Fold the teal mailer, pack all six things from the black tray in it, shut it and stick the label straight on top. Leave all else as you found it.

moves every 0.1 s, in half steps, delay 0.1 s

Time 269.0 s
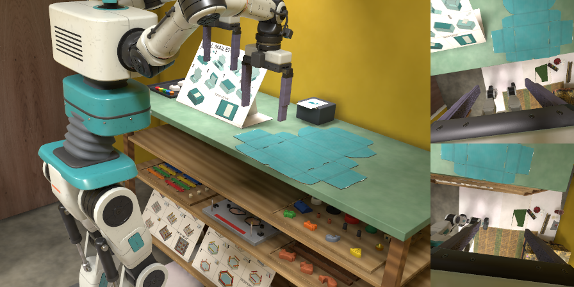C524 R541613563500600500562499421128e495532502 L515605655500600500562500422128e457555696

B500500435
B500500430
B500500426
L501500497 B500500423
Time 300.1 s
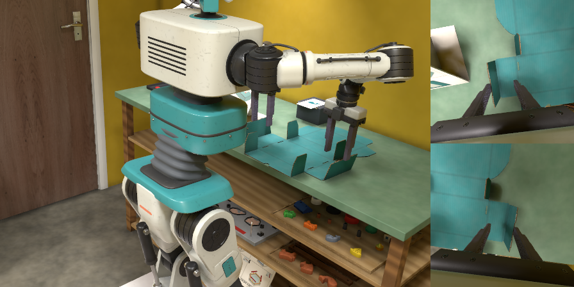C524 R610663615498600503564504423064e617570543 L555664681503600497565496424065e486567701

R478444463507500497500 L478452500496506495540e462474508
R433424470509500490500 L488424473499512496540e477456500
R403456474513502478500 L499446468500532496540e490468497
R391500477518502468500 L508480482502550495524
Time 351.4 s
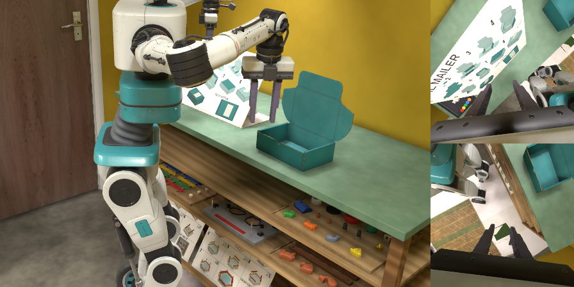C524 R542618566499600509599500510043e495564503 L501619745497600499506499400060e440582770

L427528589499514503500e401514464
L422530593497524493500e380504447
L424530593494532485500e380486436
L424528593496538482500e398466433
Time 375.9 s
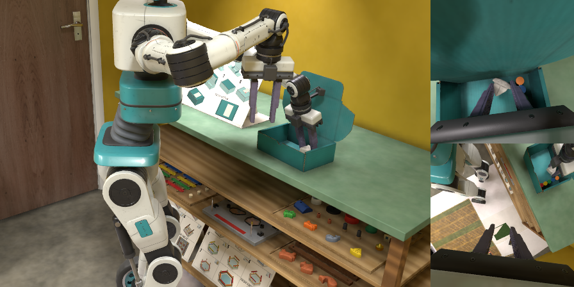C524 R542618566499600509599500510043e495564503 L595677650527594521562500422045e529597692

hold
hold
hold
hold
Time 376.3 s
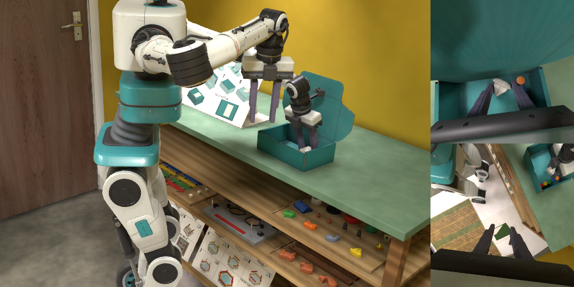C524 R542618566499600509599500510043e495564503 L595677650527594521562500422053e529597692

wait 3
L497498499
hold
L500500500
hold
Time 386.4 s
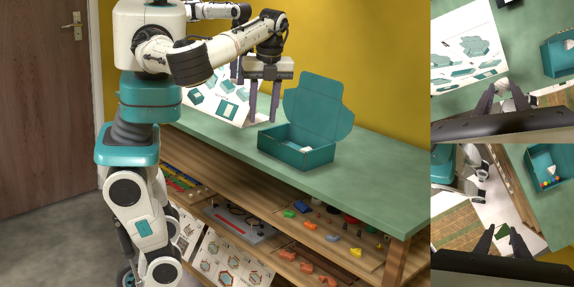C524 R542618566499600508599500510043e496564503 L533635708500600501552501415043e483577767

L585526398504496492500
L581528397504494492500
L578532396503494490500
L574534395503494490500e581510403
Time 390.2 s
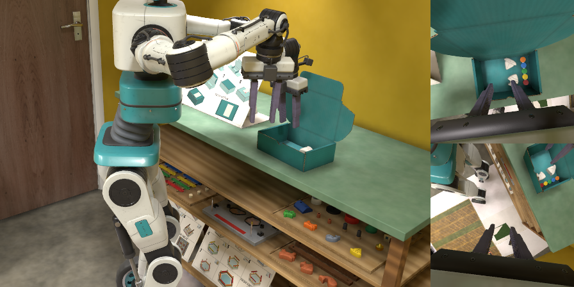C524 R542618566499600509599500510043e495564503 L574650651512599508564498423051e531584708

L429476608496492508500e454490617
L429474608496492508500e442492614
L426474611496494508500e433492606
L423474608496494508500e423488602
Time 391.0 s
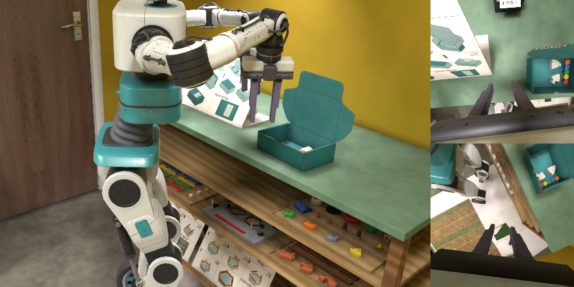C524 R542618566499600509599500510043e495564503 L541638697505600502572498430051e501580757

L420480600496494508500
L421480602496494508500
L421478602495492508500
L418478601495492508500
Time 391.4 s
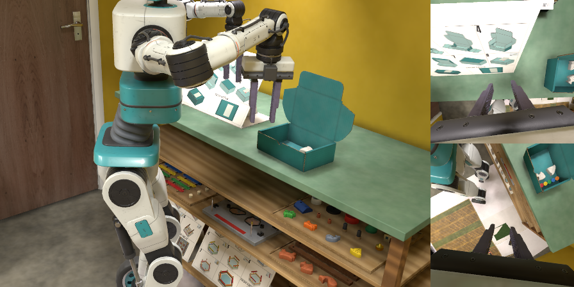C524 R542618566499600509599500510043e495564503 L522632722501600498576498435051e465576771

L416482600496492508500
L413486599496492508500
L413492599501492504500
L416496600506492500500e376488465
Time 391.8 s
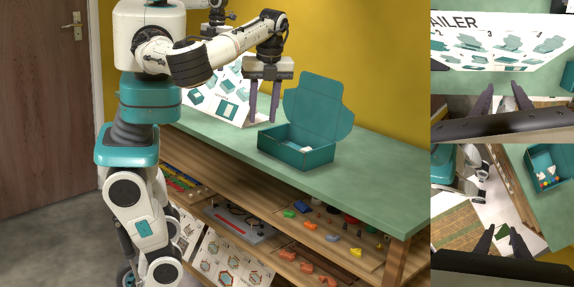C524 R542618566499600509599500510043e495564503 L506629741497600495579499439051e442573771

L416500602511492496500e384494454
L418504606515490494500e388502446
L415508604517490494500
L415510602517490494500
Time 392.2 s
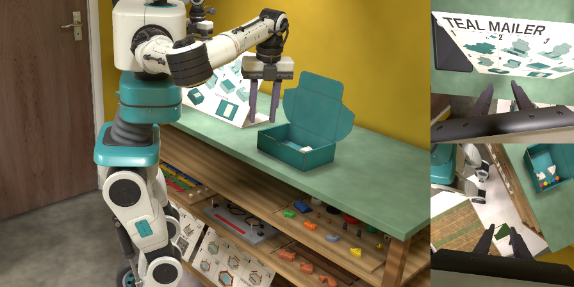C524 R542618566499600509599500510043e495564503 L486630766502600504584500445051e409572757

L417514604517490494500e425502436
L422518606517490494520e446510448
L436524614517490494500e463514463
L454530622518488491500e485512484
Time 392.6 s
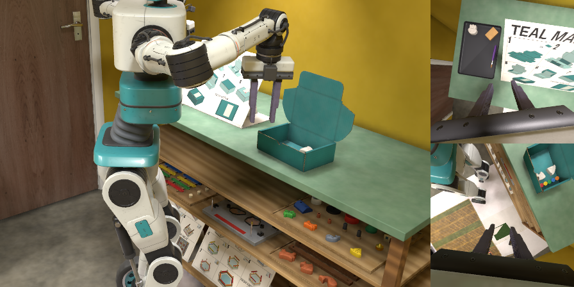C524 R542618566499600509599500510043e495564503 L470633786506599515587502451051e398573747

L479538625518488491500e505516509
Re500502500 L503542627519490493500e525518527
L522544626519490493500e541520540
L533546622518490491500
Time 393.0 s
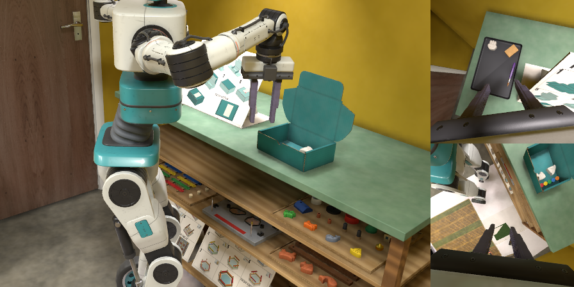C524 R542618566499600509599500510043e495564503 L466642813510596527591502458071e399577748

L538548618518490491500
L538548618519490493500
L540546618519490493500
L542544612516490492500e576518542
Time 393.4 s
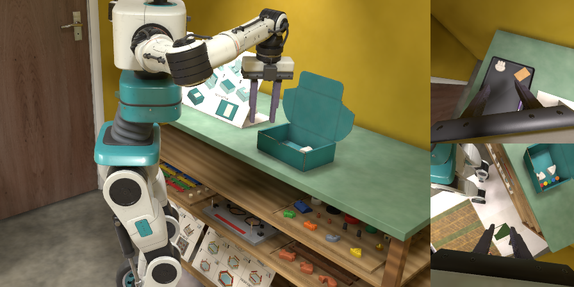C524 R542618566499600509599500510043e495564503 L474654842513591540594501466071e415580761

L537534593514492493500
L528524569511494494500
L518512536507498497500
L511502513
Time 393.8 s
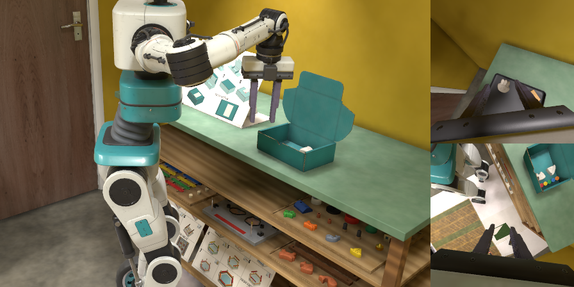C524 R542618566499600509599500510043e495564503 L479660857515587546595500470071e426582766

hold
hold
hold
hold
L500502500500508500494
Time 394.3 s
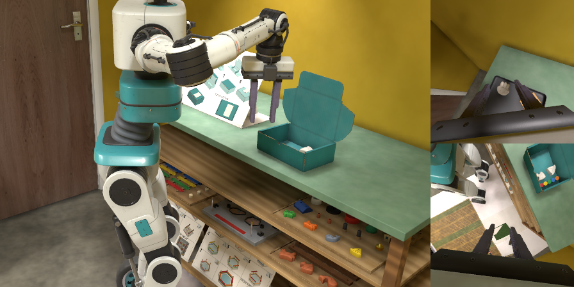C524 R542618566499600509599500510043e495564503 L480660857515587547595500470071e427582766

L500508500500520500500
L501516497500538500500
L503526497499550498500
L501548497499536498500
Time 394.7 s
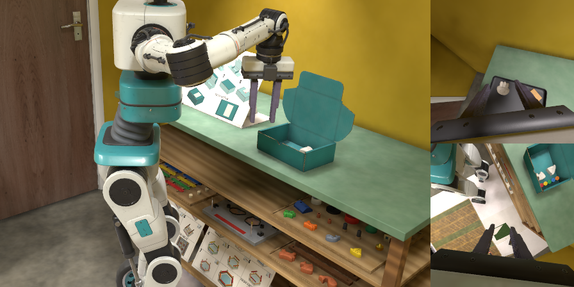C524 R542618566499600509599500510043e495564503 L480662857524587543587500451066e426585766

L502568499500514500493
L504564499
L500546500502500499494
L497524499
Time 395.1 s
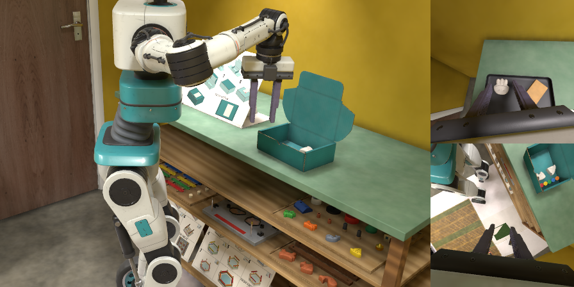C524 R542618566499600509599500510043e495564503 L481674857529587540581499441058e430588767

L498508501500500500494
hold
L499500498500498500494
hold
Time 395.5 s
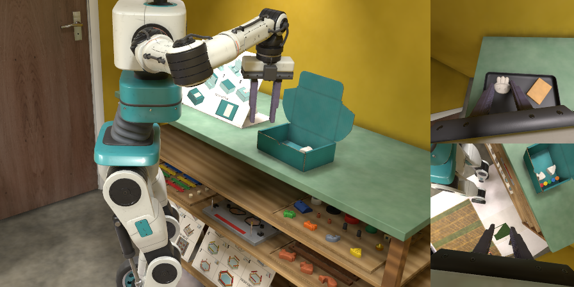C524 R542618566499600509599500510043e495564503 L480677857530587540581499441046e431589767

L500496500500500500494
L501472502
L501446502
L497432499e475482496
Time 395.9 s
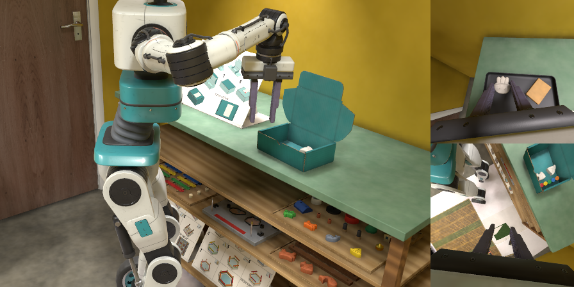C524 R542618566499600509599500510043e495564503 L480675857530586540581499442045e430588766

L497432499e474486493
L498456501e486492497
Le495498498
L503500501500500500500
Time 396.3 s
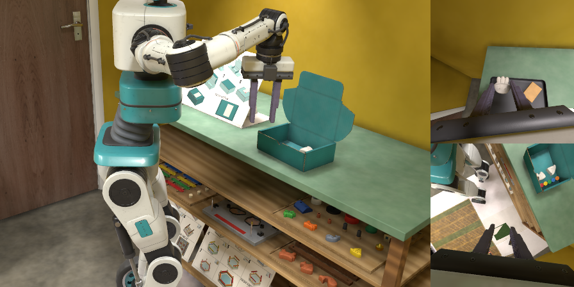C524 R542618566499600509599500510043e495564503 L480662857529587540581499442045e425585765

hold
L499496492
L487486460495502504500
L476470424492504507500
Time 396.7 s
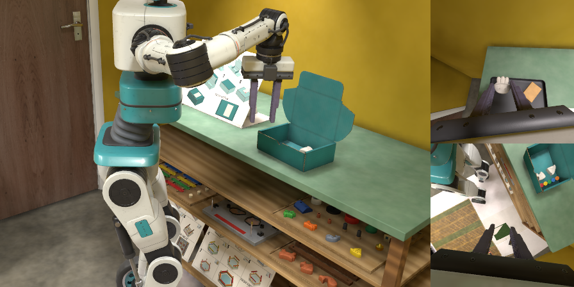C524 R542618566499600509599500510043e495564503 L480662856529587540581499442045e424585765

L467456399488504509500
L462448386486504509500e422478450
L462448382485504510500e430476449
L465448383485506512500e442472453
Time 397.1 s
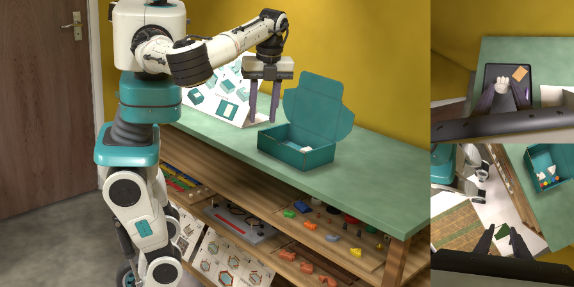C524 R542618566499600509599500510043e496564503 L472651833524591533580501440045e405579754

L468448382485506512500e448474453
L474450379485504510500
L487452375483504511500
L504454373483506513500
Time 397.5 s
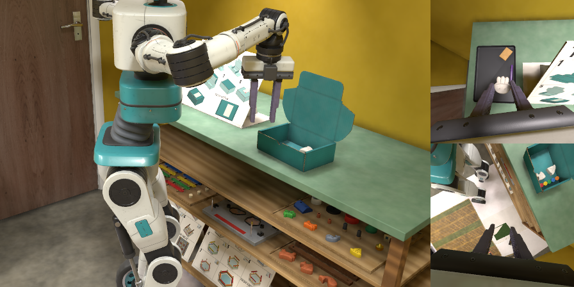C524 R542618566499600509599500510043e496564503 L466641810518595524578502437045e397574746

L526462375483506513500e499476496
L546472378482506513500e519488523
L564478386483506511500
L576484395483506511500
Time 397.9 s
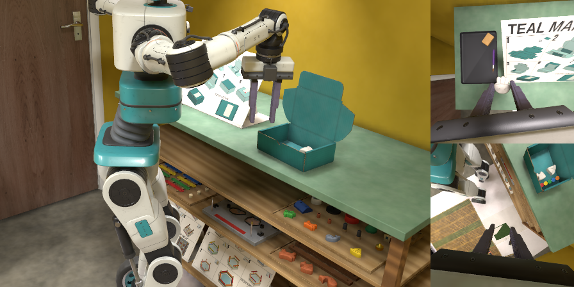C524 R542618566499600509599500510043e495564503 L473632780508599512575502434045e398568747

L581488397483504511500
L584490398485504510500e596504573
L584494398486506509500e608516571
L582498401488506509500
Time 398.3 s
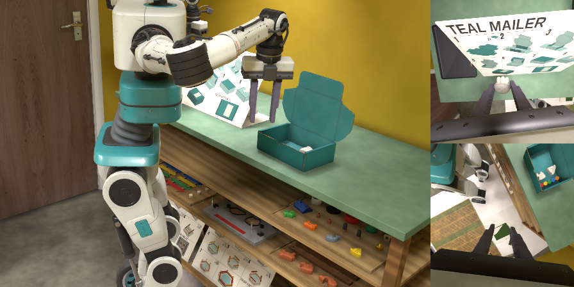C524 R542618566499600509599500510043e495564503 L490629758500600501572501431045e418568762

L583504403493504505500
L586508404499504498500
L586514406507504491500
L589518407512504487500
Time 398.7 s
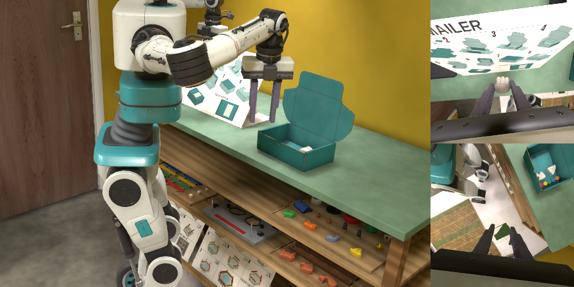C524 R542618566499600509599500510043e495564503 L506630740497600499570501429045e440571770

L588520405513504484500
L588520403511504485500e655536476
L586522404512506487500e652532460
L586522404514506486500
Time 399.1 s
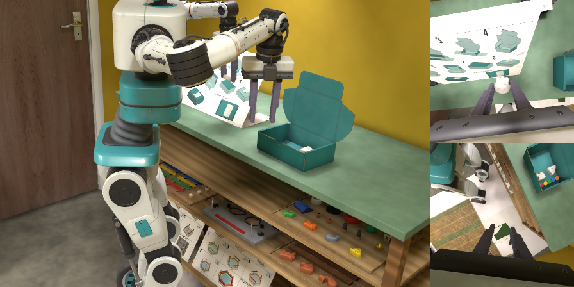C524 R542618566499600508599500510043e496564503 L525634719506599509568502427045e473580770

L585524402513504484500e638522425
L586524404513504484500e622500420
L587526408513506484500e608478412
L591530412514506486500e595488405
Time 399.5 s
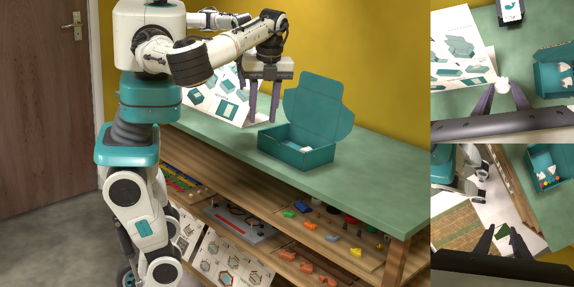C524 R542618566499600508599500510043e496564503 L544640698517597519566503425045e504584754

L592536416512504487500e579510398
L594542420511504485500e565514399
L594546426513506484500
L592546433513506484500
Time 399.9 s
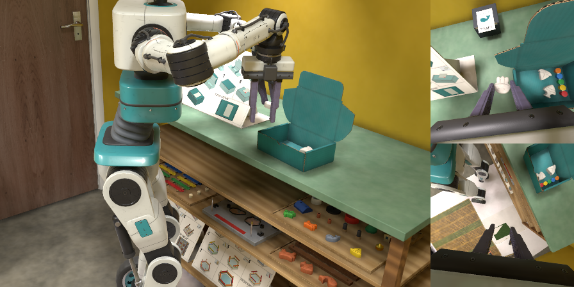C524 R542618566499600508599500510043e496564503 L564647679526592529564506424045e523583731

L577540448508506488500
L558528466505504492500
L532514484
L511504496501502497500
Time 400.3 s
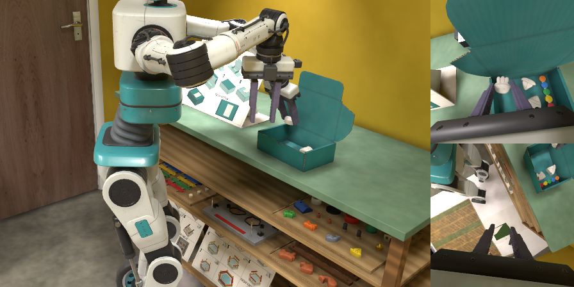C524 R542618566499600509599500510043e496564503 L581655667535587535562507422045e529587712

hold
hold
hold
hold
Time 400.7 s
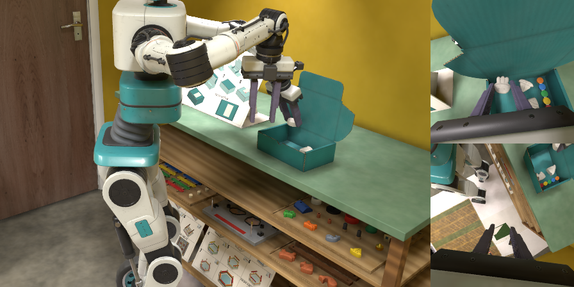C524 R542618566499600509599500510043e495564503 L582656666536586535562506422045e529588712

L499536503500500500490
L500570504
L501584502500500500500e494538489
L503580501e493536488
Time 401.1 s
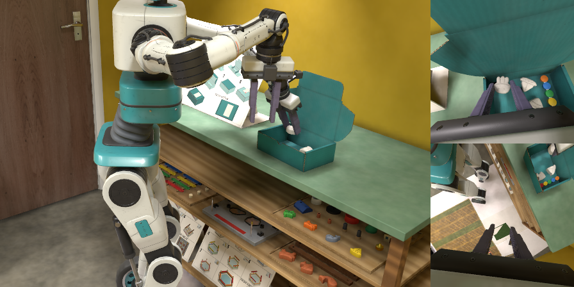C524 R542618566499600509599500510043e495564503 L582668667536586535562507422045e529594710

L500560500e494528489
L498538501500500500514e496516495
L498518501500500500508
hold
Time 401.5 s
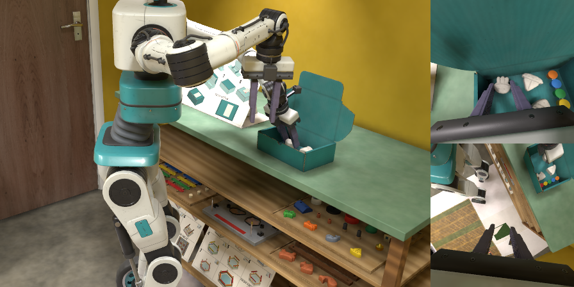C524 R541618566499600509599500510043e495564503 L582677667536586536562507422048e528598708

hold
hold
hold
hold
hold
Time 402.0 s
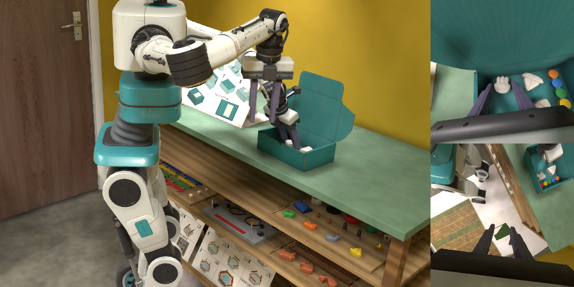C524 R542618566499600509599500510043e495564503 L582677667536586535562506422053e528598709

L500468500
L501432502
L499400503
L488390509499500503500e506440528
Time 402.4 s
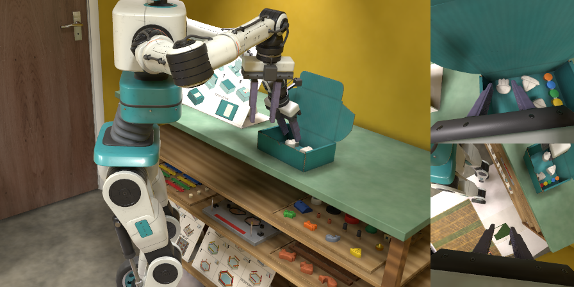C524 R542618566499600509599500510043e495564503 L582668667536586535562506422053e528595710

L456408531494502507500
L422436555492504512500
L404452570489506517500
L402456575489506517500
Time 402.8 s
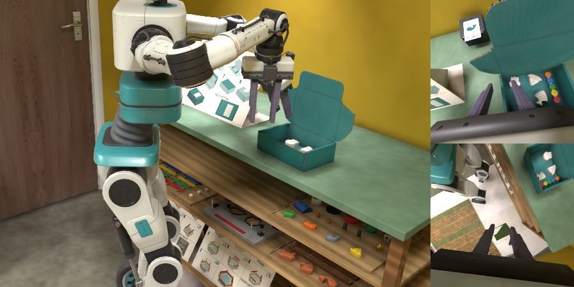C524 R542618566499600509599500510043e495564503 L570649675532590530559506420053e526585723

L404462581489504517500
L408464584487504518500e420474605
L410466589488506519500
L409470594490506519500
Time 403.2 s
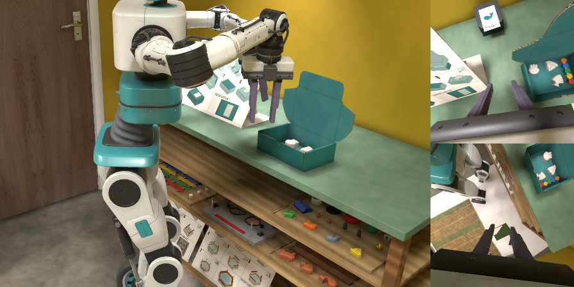C524 R542618566499600509599500510043e495565503 L547640695521596518554504416053e506579753

L412474595489504517500
L414476594489504517500
L414476596487506518500
L414474596487506518500
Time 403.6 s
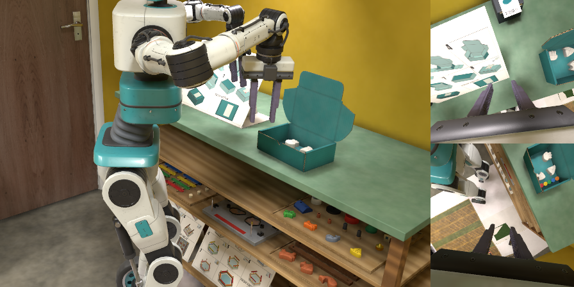C524 R542618566499600509599500510043e495565503 L531635713512599510550503414053e484577766

L410476596490506519500
L410478596490506519500
L411484598489506517500
L413490599489506515500
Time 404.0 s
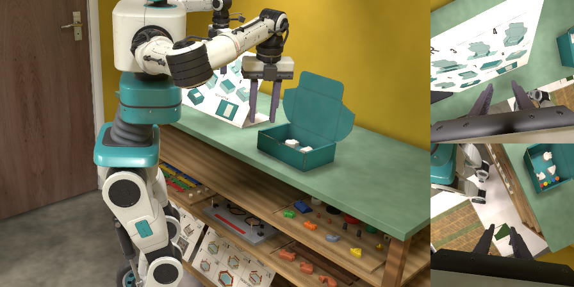C524 R542618566499600509599500510043e495565503 L509629737499600500545500411053e444574771

L416498600494506507500
L416504600501506497500e373498458
L414506601505508492500e377510446
L416506600507508489500
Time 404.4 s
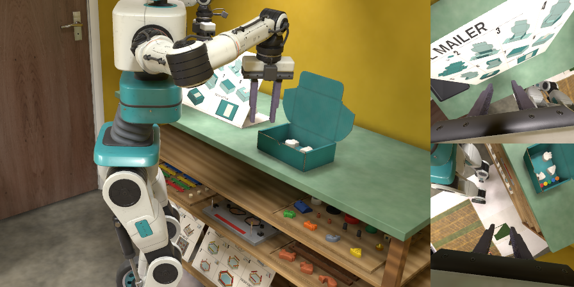C524 R542618566499600509599500510043e495564503 L493629755499600497541498409053e423573765

L418510599507508489500
L421512598505508490500
L426516600507510489500e448518451
L438522602506510487517e468524467
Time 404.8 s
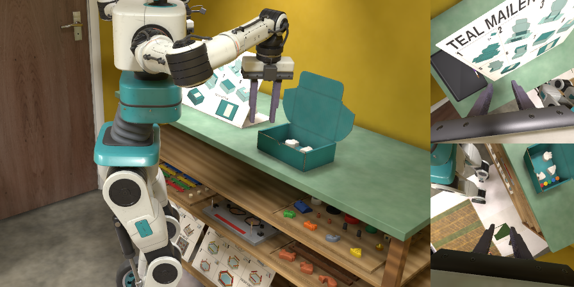C524 R542618566499600509599500510043e495564503 L476631777508600500535497406053e402575752

L464532610506510487500e489522489
L494544615508510486500e516518515
L527552612508510486500e539518537
L552554604506510487500e556518547
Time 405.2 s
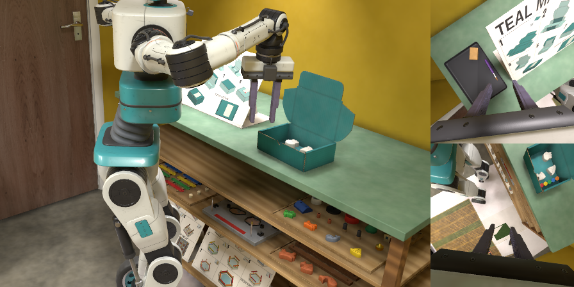C524 R542618566499600509599500510043e495564503 L470640801518598502527497404069e400580749

L569556598507508489500
L576556595507508489500
L579554592508508488500
L577550586508508488500
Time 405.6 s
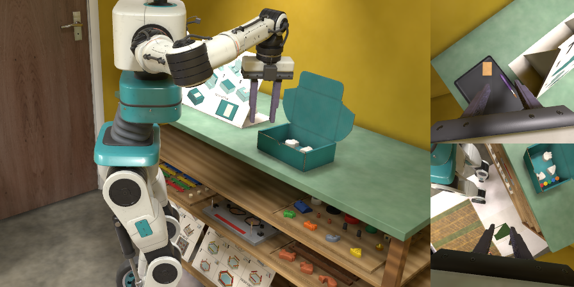C524 R542618566499600509599500510043e495564503 L486654824528596503519497402070e420584763

L565540572505506490500
L550526554505504492500
L528512530
hold
